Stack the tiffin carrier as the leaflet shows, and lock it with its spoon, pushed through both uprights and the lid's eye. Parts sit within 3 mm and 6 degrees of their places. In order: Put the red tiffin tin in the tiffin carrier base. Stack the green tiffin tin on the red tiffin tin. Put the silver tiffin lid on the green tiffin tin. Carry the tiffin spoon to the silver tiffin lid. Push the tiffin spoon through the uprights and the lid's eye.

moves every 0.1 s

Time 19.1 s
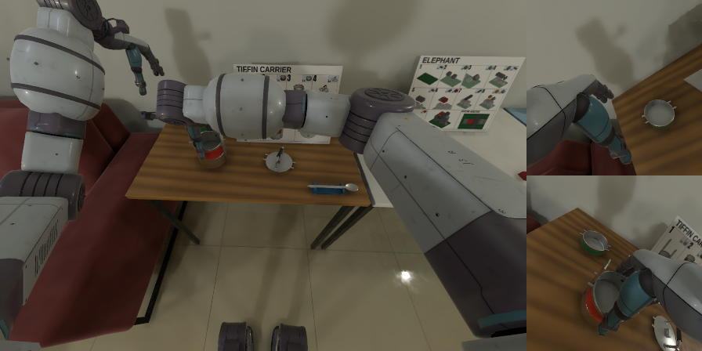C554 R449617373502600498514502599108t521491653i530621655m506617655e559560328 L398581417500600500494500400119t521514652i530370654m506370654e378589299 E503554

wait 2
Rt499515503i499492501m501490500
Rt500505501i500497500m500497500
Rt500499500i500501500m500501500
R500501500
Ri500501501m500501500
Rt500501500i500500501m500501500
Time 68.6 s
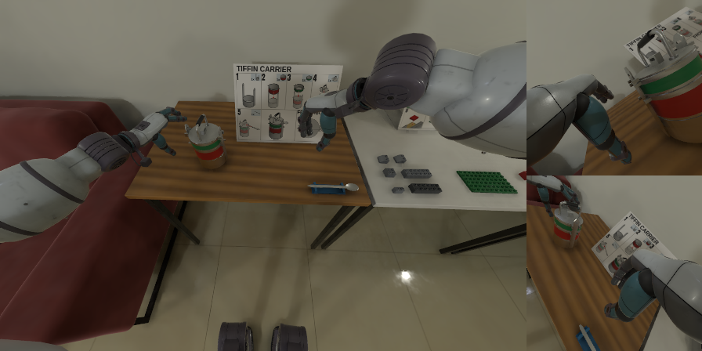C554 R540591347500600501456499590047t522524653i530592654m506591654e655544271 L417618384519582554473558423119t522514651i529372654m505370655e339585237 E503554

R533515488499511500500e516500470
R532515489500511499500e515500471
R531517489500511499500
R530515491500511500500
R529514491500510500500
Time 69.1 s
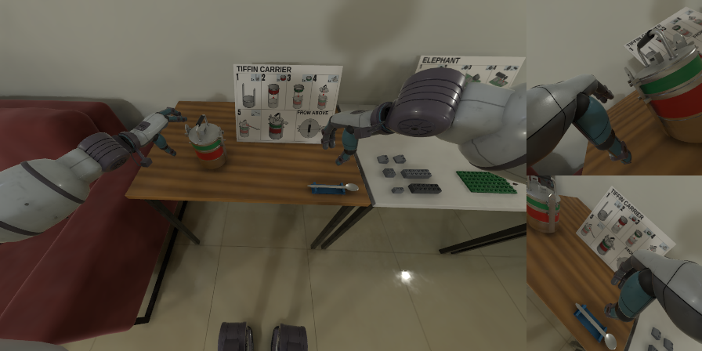C554 R557599342500600500475500597047t522524653i530592654m506591654e663545256 L417618384519582554473558423119t522514651i529372654m505370655e339586237 E503554

R529513491500510500500
R529512491500510499500
R528512491499510499500
R526511491500509500500
R525511491500509500500
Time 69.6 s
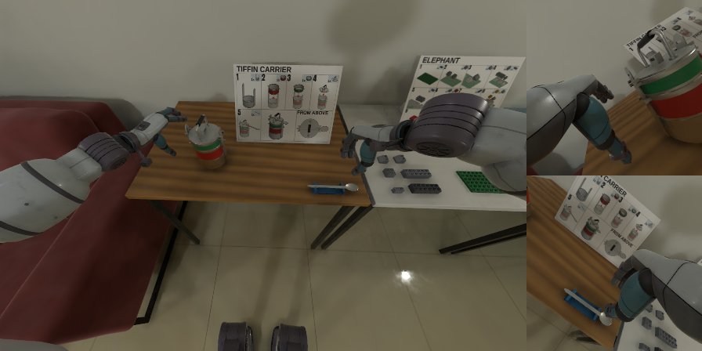C554 R571606337500600500492500600047t522524653i530592654m506591654e667545242 L417618384519582554473558423119t522514651i529372654m505370655e339586237 E503554

R524511492500508500500
R521513493500507499500
R516516494500506499500
R511518496500504500500
R506521498
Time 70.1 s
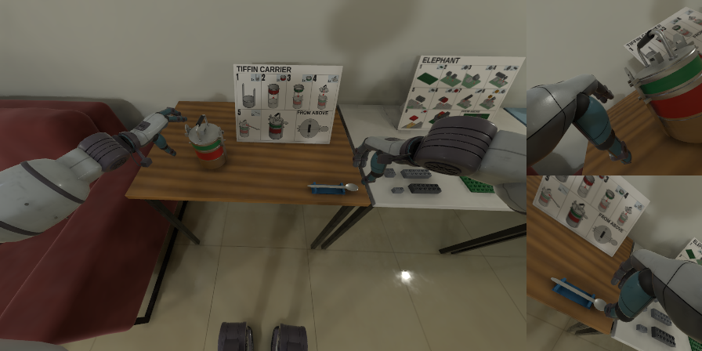C554 R581613333500600500504500600047t522524653i530592654m506591654e669546234 L417618384519582554473558423119t522514651i529372654m505370655e339586237 E503554

R503522500500501500500e499502502
R501522500
R500519501
R500518499
R500515499
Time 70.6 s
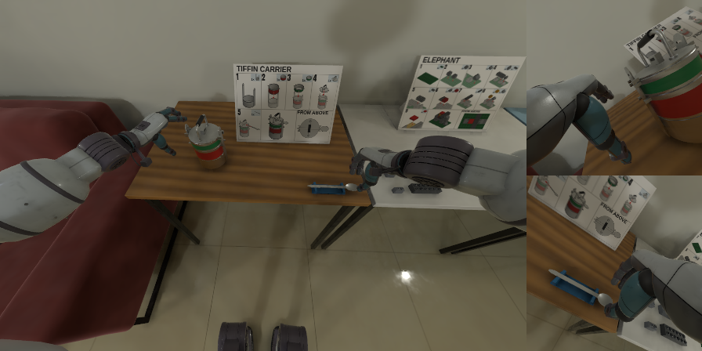C554 R581623333500600500505500600047t522524653i530592654m506591654e669547234 L417618384519582554473557423119t522514651i529372654m505370655e339586237 E503554

R500509499
hold
hold
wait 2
R500501500
hold
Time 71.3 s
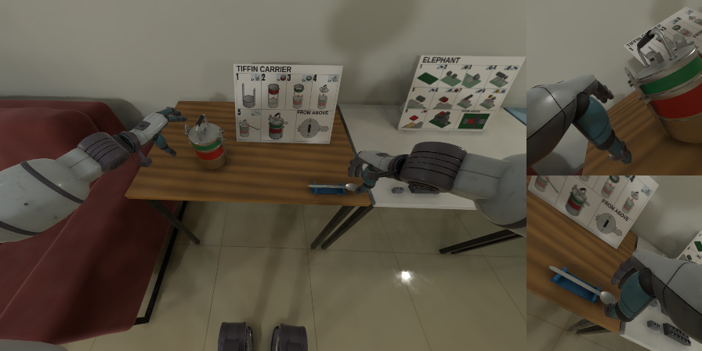C554 R581626333500600500505500600047t522524653i530592654m506591654e669548235 L417618384519582554473558423119t522514651i529372654m505370655e339586237 E503554

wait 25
R500502500
R499504500
R499507500
R500508500
R500510500
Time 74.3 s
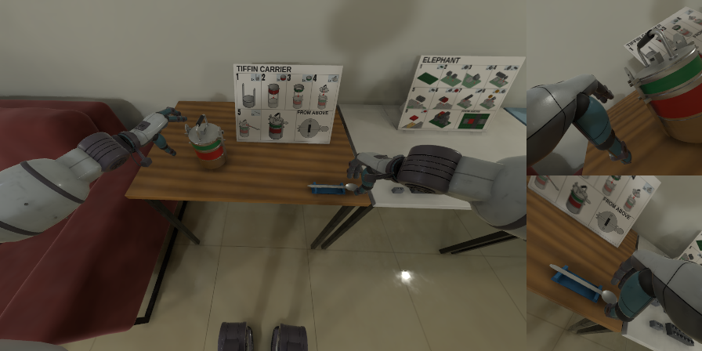C554 R581628333500600500505500600047t522524653i530592654m506591654e669549235 L417618384519582554473557423119t522514651i529372654m505370655e339586237 E503554

R500510500
R499510500
R499509500
R499508500
R500506501
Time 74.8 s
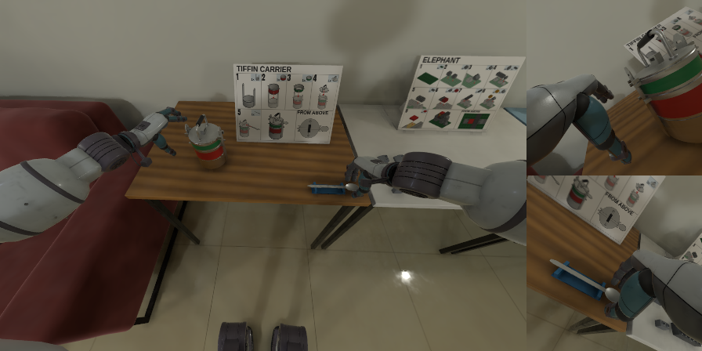C554 R581633333500600500505500600047t522524653i530592654m506591654e668551236 L417618384519582554473557423119t522514651i529372654m505370655e339586237 E503554

hold
R500501500
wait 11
Rt500502500
Rt500506500i500497500m500496500
Rt500506500i500496500
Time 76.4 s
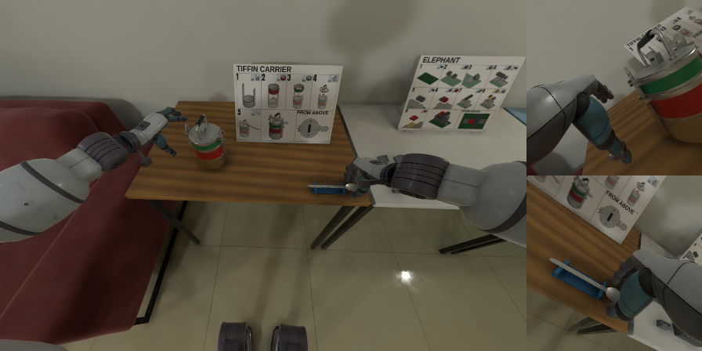C554 R581634333500600500505500600042t522528653i530590654m506589654e668551236 L417618384519582554473557423119t522514651i529372654m505370655e339586237 E503554

Rt500505500i500496500m500495500
Rt500504500i500496500m500495500
Rt500504500i500496500
Ri500496500m500495500
Rt500504500i500496500m500495500
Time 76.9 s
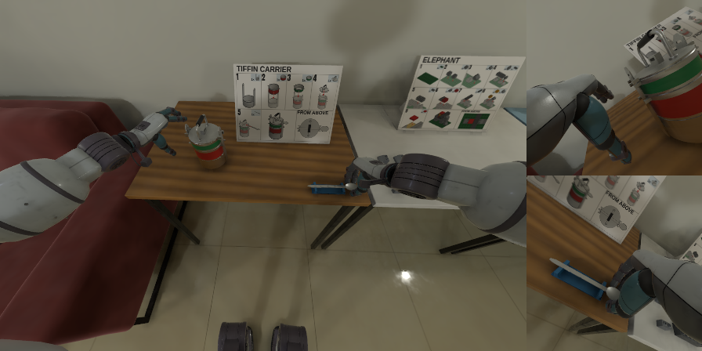C554 R581634333500600500505500600029t522533653i530584654m506582654e668551236 L417618384519582554473557423119t522514651i529372654m505370655e339586237 E503554

Rt500504500i500496500m500495500
Rt499499500i500496500m499500500
Rt500502499i500499500m500500499
Rt500506498i500498499m500499499
Rt501511498i500497499m500497499
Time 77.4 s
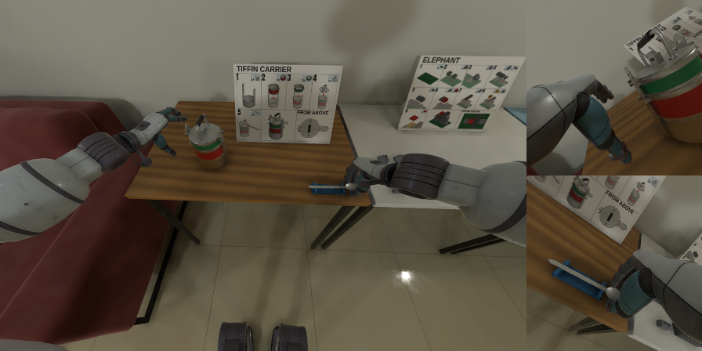C554 R581634333500600500505500600026t522535653i530582654m506581654e668551236 L417618384519582554473557423119t522514651i529372654m505370655e339586237 E503554

Ri500496499
Ri500495499
Rm501496499
hold
hold
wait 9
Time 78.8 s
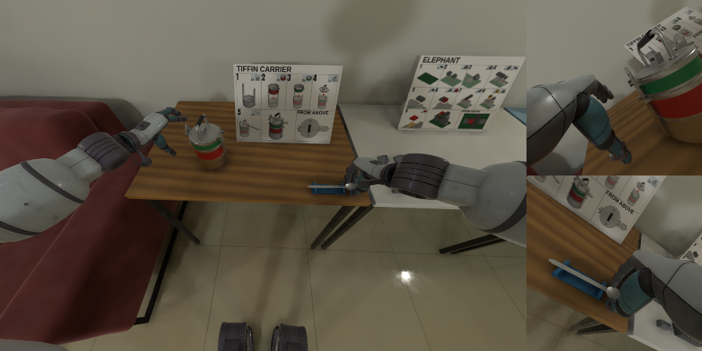C554 R581634333500600500505500600025t522536653i530582654m506581654e668551236 L417618384519582554473557423119t522514651i529372654m505370655e339586237 E503554

R500497500
R500495500
R500492500
R500491500
R500489501
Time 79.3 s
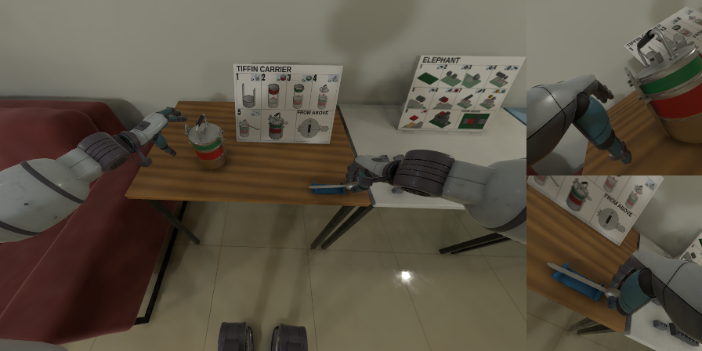C554 R581631333500600500505500600015t522542652i530578653m506578653e668550236 L417618384519582554473558423119t522514651i529372654m505370655e339586237 E503554

R500490501t500504499i500497500m500498500
R500492500
R500494500t499496502i500501501m499500501
R500496500t499498502i500499501m499497501
Rt499500502i500498501
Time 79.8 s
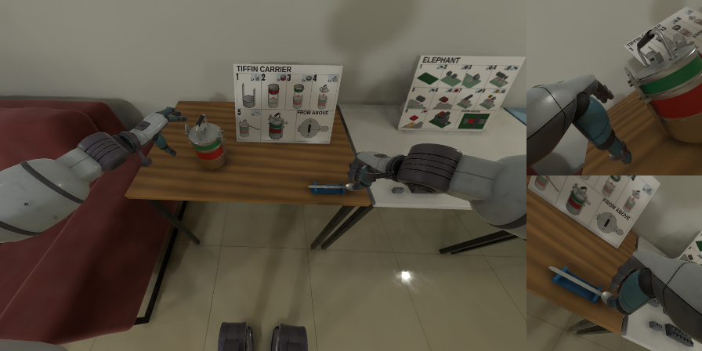C554 R581627334500600500505500600014t522542653i530577654m506576654e669549235 L417618384519582554473558423119t522514651i529372654m505370655e339586237 E503554

Rt500504500i500496500m500495500
Rt500505500i500495500m500495500
R500500500t500505500i500495500m500495500
Rt500504500i500495500m500495500
Rt500505500i500494500m500495500
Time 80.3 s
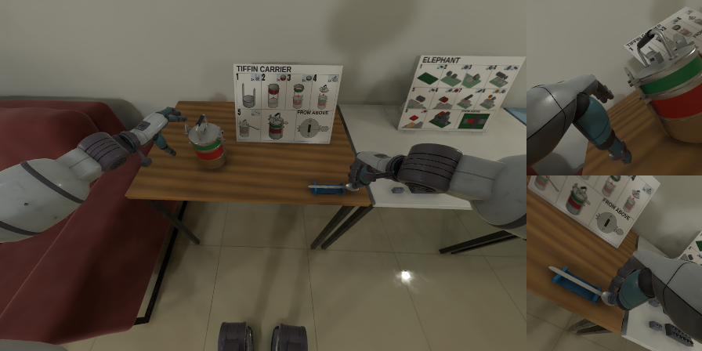C554 R581627333500600500505500600000t522548653i530569655m505568654e669549235 L417618384519582554473557423119t522514651i529372654m505370655e339586237 E503554

Rt500501500i500498500m501500500
Rt500504499i500497499m500499500
Rt500509497i500494498m500497499
Rt501510497i500493498m500495499
Rt501509497
hold
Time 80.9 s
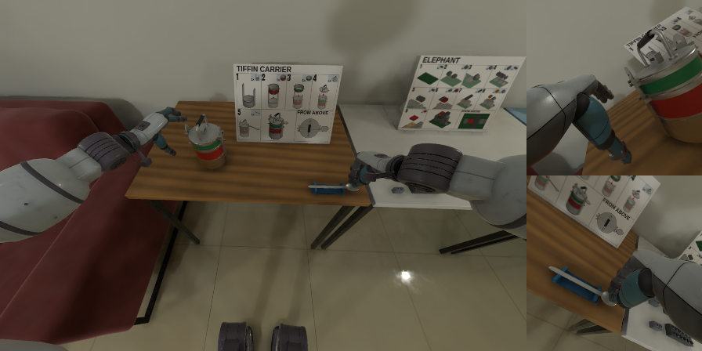C554 R581627333500600500505500600000t522552653i530566655m506563654e669549235 L417618384519582554473557423119t522514651i529372654m505370655e339586237 E503554

R499500500t501506498i499495498m500501499
R497500500t500496500i500504500m500508501
R494500500t500484500i500515501m500511500
R492500500t500483501i500516501m500517501
R490500500t500485501i500513500
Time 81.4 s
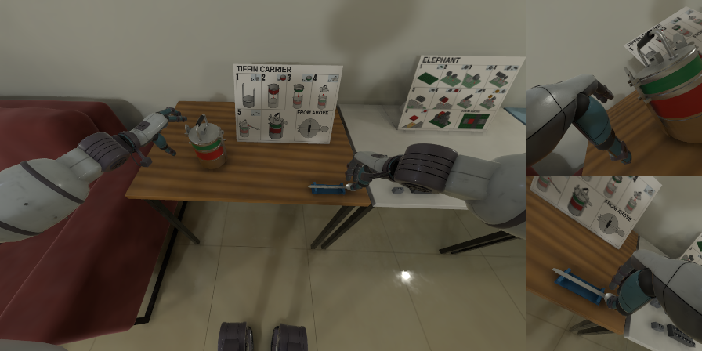C554 R579627333500600500505500600016t521540653i530578656m506575654e668550237 L417618384519582554473557423119t522514651i529372654m505370655e339586237 E503554

R489500500t500492500i500505499
R488500499500499500500t500497500i500501499m500503500
R487500499
R486500500
R486501501
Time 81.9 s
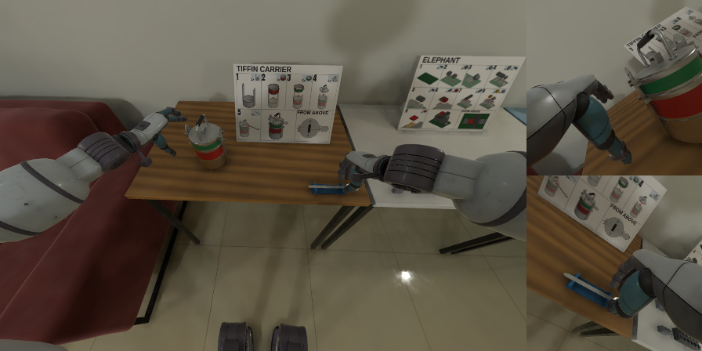C554 R572627333500600500504500600029t521533653i530583654m506583654e667553242 L417618384519582554473557423119t522514651i529372654m505370655e339586237 E503554

R486501501
R486500500
R487500500
R488502500
R492505501500499499500
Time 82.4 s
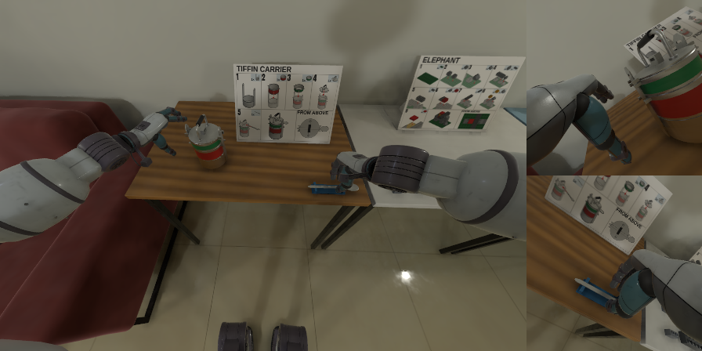C554 R565628334500600500504500600029t521533653i530583654m506583654e664556248 L417618384519582554473557423119t522514651i529372654m505370655e339586237 E503554

R496509500
R499511500e499501503
R500511500
R500509500
R500508499
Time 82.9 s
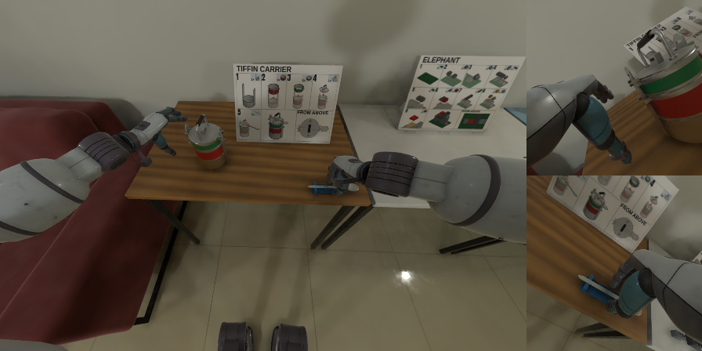C554 R565633334500600500503500600029t521533653i530583654m506583654e663557250 L417618384519582554473557423119t522514651i529372654m505370655e339586237 E503554

R500505499
hold
R500501500
hold
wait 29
R502501500t500503500i500498500m500498500
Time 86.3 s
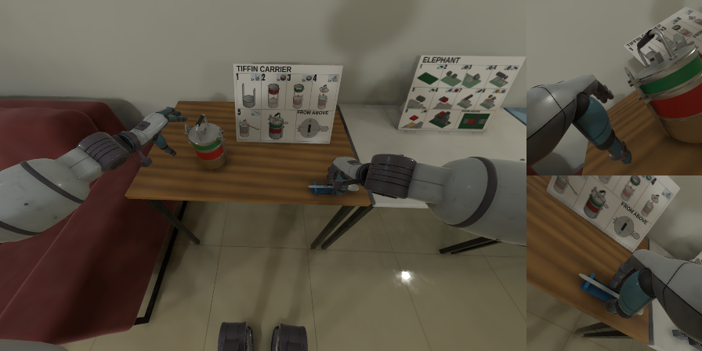C554 R565634333500600500503500600029t521533653i530582654m506583654e663558250 L417618384519582554473557423119t522514651i529372654m505370655e339586237 E503554

R503501500t500506500i500496500m500495500
Rt500506500i500496500
Rt500505500i500495500m500495500
Rt500505500i500495500m500495500
Rt500504500i500495500m500495500
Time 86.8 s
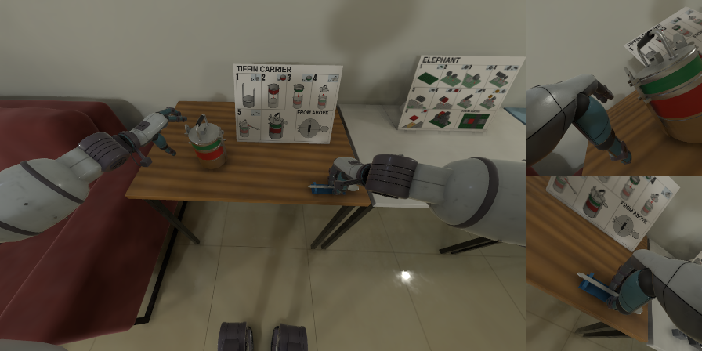C554 R565634333500600500503500600014t522541653i530575655m506575655e663558249 L417618384519582554473557423119t522514651i529372654m505370655e339586237 E503554

Rt500505500i500495500m500495500
Rt500505500i500495500m500495500
Rt500505500i500495500m500495500
Rt500503499i500498499m500499499
R500501500t501509497i500495498m500498498
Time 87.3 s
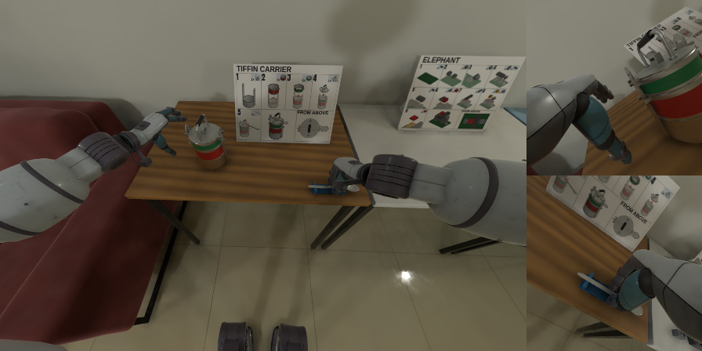C554 R565634333500600500503500600007t522544654i530571655m506571655e663558249 L417618384519582554473557423119t522514651i529372654m505370655e339586237 E503554

Rt501515494i500492496m500496497
Rt501517494i499490496m500495498
Rm501494498
hold
hold
